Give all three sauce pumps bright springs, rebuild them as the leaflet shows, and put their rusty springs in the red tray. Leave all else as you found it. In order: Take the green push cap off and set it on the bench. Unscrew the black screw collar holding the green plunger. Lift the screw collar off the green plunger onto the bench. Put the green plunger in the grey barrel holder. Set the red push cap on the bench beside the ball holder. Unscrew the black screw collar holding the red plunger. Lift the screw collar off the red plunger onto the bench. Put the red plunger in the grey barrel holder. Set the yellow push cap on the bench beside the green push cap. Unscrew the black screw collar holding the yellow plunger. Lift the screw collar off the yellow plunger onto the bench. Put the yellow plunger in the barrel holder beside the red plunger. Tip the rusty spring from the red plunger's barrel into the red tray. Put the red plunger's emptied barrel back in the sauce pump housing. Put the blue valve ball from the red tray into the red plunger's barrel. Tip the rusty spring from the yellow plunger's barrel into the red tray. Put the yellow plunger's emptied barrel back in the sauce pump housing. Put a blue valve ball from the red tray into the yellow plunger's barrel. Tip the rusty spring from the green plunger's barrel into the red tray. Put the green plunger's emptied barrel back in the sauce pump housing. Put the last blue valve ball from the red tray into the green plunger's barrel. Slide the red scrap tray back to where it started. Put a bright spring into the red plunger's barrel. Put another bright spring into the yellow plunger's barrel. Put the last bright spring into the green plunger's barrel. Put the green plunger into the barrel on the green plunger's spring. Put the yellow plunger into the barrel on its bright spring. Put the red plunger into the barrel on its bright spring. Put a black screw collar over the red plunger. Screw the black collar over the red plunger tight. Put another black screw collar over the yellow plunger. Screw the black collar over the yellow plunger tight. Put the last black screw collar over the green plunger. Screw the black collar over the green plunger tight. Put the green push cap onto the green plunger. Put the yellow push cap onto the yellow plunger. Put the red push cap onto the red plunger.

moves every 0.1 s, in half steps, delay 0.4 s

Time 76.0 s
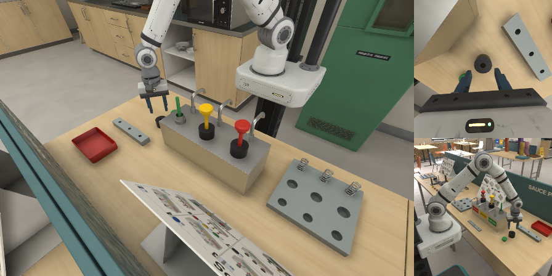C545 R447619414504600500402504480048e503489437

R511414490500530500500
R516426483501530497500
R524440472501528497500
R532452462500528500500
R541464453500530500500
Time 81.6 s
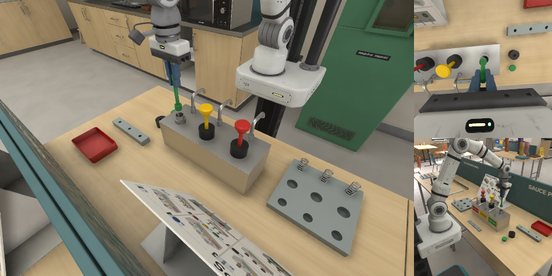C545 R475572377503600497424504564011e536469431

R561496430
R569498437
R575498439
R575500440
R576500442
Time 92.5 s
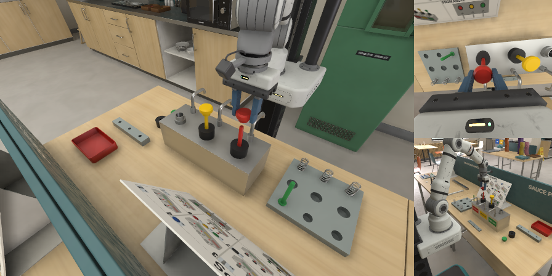C545 R523575343503600497424504564040e553470419

hold
R500500500
hold
R502500504
R513498513
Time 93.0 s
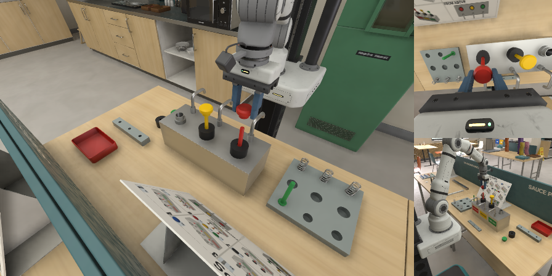C545 R523573343503600497424504564040e554469420

R527498527
R546500549
R562500563
R569498571
R569498573
R569500573502500499500
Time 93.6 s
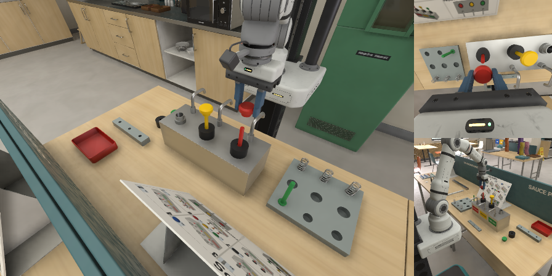C545 R527573348503600497424504564040e557466425

R570502570
R566508566
R557518561
R544532549
R535546539
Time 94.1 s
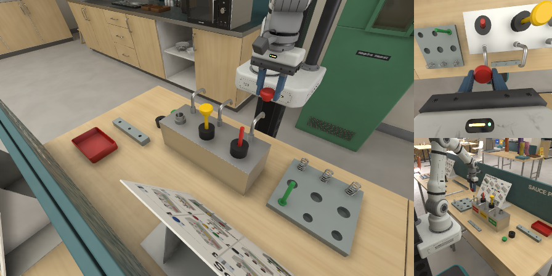C545 R544573365502600497424504564040e565461439

R527562527
R518576518
R508586507
R502594499
R499598498
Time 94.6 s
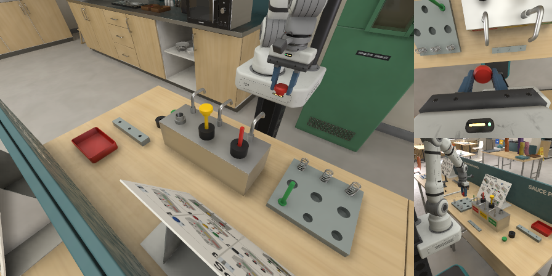C545 R558580380503600497424504564040e569459448

R501600502
R501598502
R500594500
R498588501
R498580501
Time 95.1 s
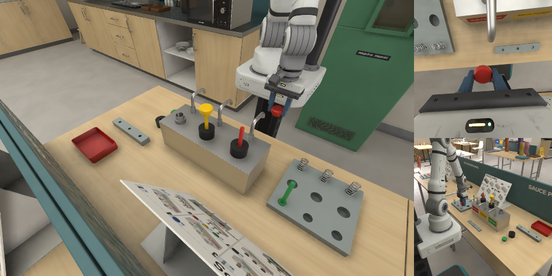C545 R560607382503600498424504564040e566467422

R500558500
R499538498
R500526500
R500522500
R500518500
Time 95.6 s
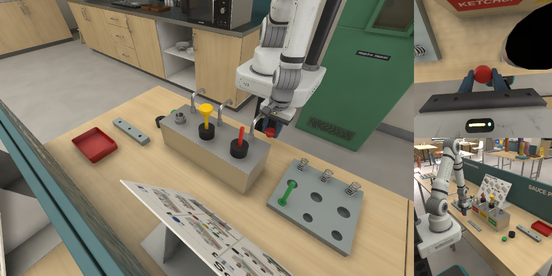C545 R560631382503600498424504564040e563481399

R500516500
hold
hold
R500500500
hold
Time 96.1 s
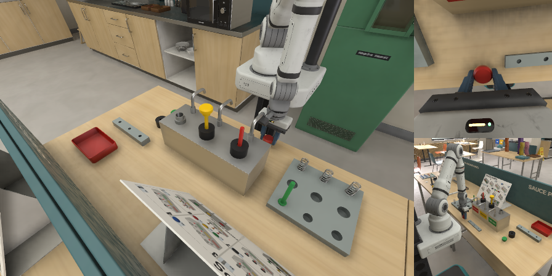C545 R560637382503600497423504564040e562487394

R500500500500500500528
hold
hold
hold
hold
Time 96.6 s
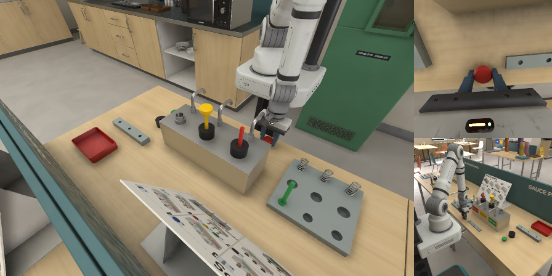C545 R560638382503600497424504564040e562487393

hold
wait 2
R500480500
R500460500
R500436500
R500418500
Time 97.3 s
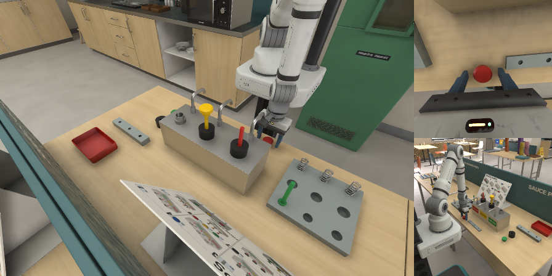C545 R560638382503600497423504564068e562487393

R500406500
R499402503
R501400502
R501400502
R503400501
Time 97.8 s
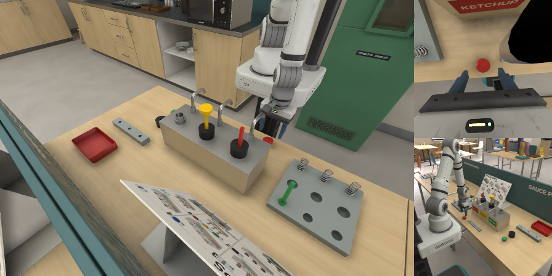C545 R560623382503600497423504564068e564476406

R502402499
R496412493500504500500
R490424489500508500500
R482438482502514499500
R474452475502520499500
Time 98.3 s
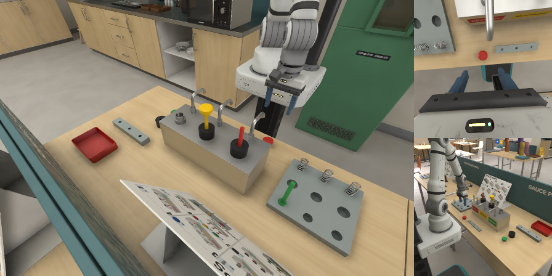C545 R561593382503600497423504564068e568461439

R468470467500526500500
R464482462500530500500
R458492456500534500500
R456500452501536502500
R456504452501536502500
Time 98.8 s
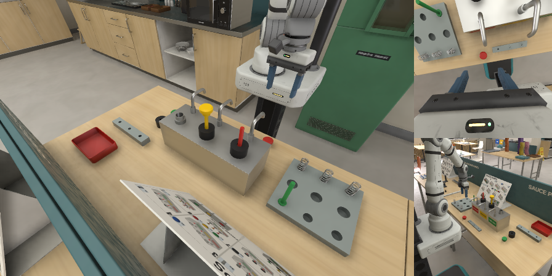C545 R556578378503600497432504573068e569459448

R455504455500536500500
R455502455500536500500
R455500455498536501500
R457500454498538501500
R458500456500538500500
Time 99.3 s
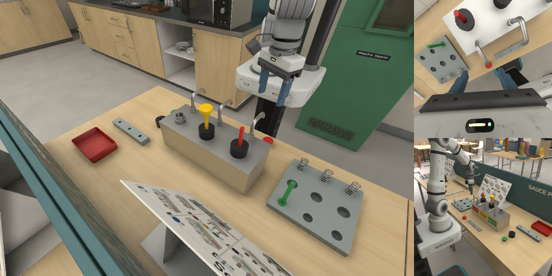C545 R545577366501600497459503591068e565461438

R460500455500536500500
R459500453498536501500
R461506457498536501500
R463516465500536500500
R472530476501534502500
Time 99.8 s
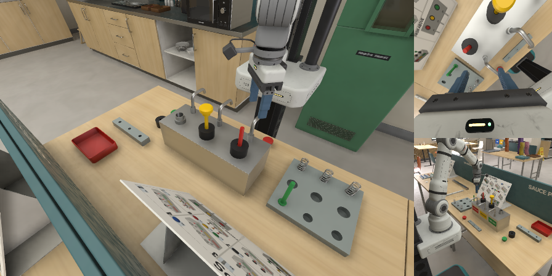C545 R532577353500600497497503600068e558466425

R484544486501530502500
R493556495498530501500
R497562499498530501500
R498560501500524500500
R501554502500518500500
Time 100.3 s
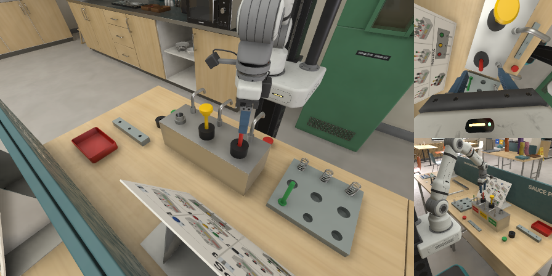C545 R524583344499600497529503596068e552472415

R501544502498512501500
R500536500
R500530500
R500526500
R500516500
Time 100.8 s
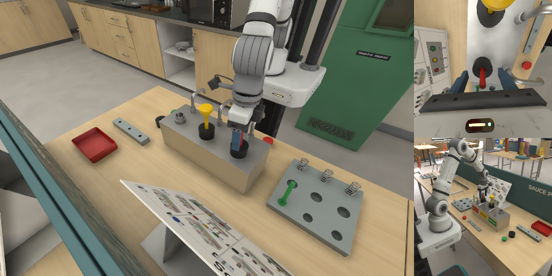C545 R523598344498600497547504588068e549477409

hold
hold
R500498500500500500460
R500498500500500500460
R500500500500500500460
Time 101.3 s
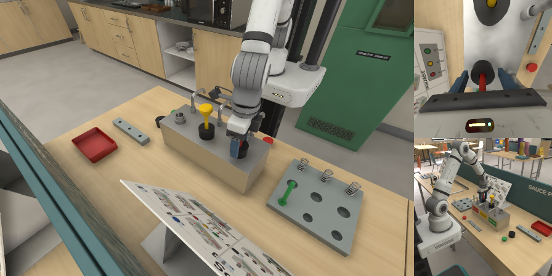C545 R523604344498600497548504588068e548480405

R500500500500500500460
R501500502500500500490
R501500502500500500490
R501500502502500499490
hold
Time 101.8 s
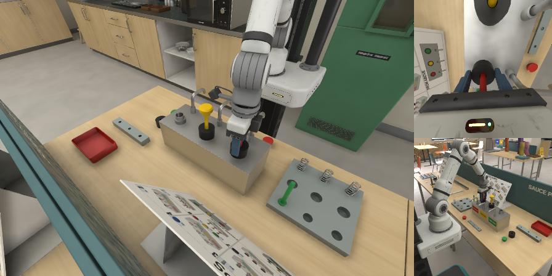C545 R523604344498600497548504588052e548480405

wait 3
R501498502
R501496502500496500500
R501496502500480500500
R504498503502458499500
R504498503502432499500
R504498503502412499500
R504498503502404499500
R504498503502402499500
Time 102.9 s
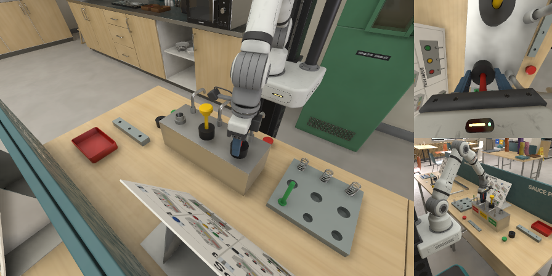C545 R523604344498600496540504592052e548480405

R504498504502402499500
R504498504500402500500
R504498504500402500500
R503498505500402500500
R503498505500404500500
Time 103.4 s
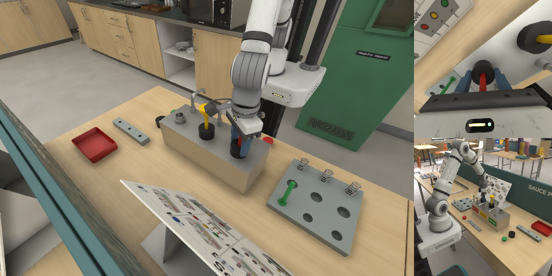C545 R523604343502600496452504588052e548480405

R503498505500404500500
R503498505501402502500
R503500505501402502500
R501500506500402500500
R501500506501402502500
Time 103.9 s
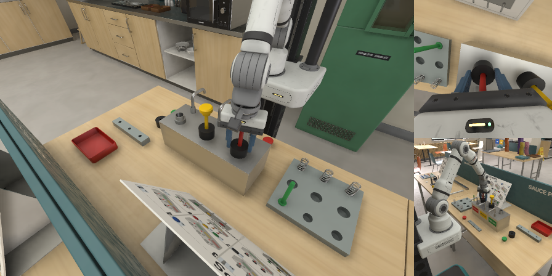C545 R523604342504600499402504517052e548480405

R501500506501404502500
R500500504501404502500
R500500504501402502500
R498500505500402500500
R497500504500404500500
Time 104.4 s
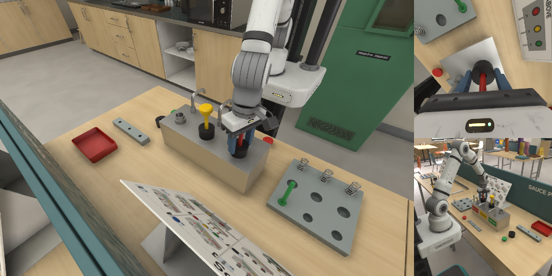C545 R524604342504600502426504433052e548480405

R497500504500404500500
R497500504498402501500
R497500504498406501500
R499500503498422501500
R498500501500444500500
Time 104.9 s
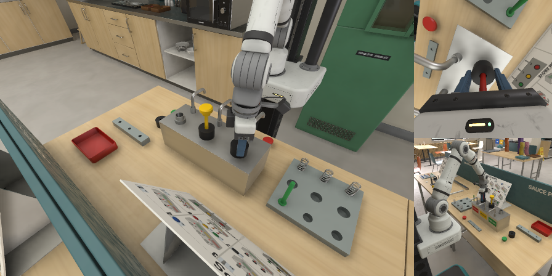C545 R525604343501600504506504400052e548480405

R498500501500470500500
hold
hold
R498500501498498501515
hold
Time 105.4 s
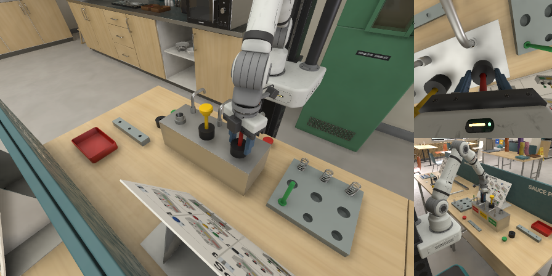C545 R525604344498600504562504421052e548480405

hold
R500500500500500500500
R500500500500504500500
R500500500500520500500
R500500500500542500500
R502498499500568500500
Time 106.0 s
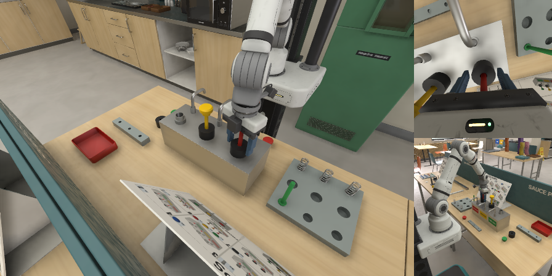C545 R525604344498600503563504422067e548480405

R502498499500586500500
R500500500500594500500
R498500501500596500500
R500500500500598500500
R500500500500598500500
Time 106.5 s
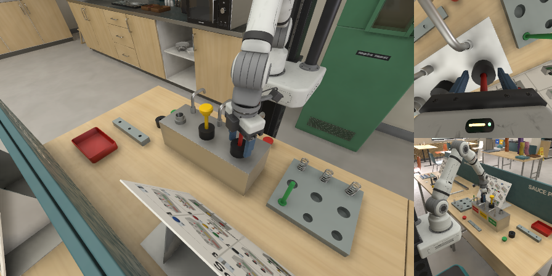C545 R525604343499600504528504404067e548480405

R500500500500596500500
R500500500500596500500
R500500500500596500500
R500498500500596500500
R500498500500598500500
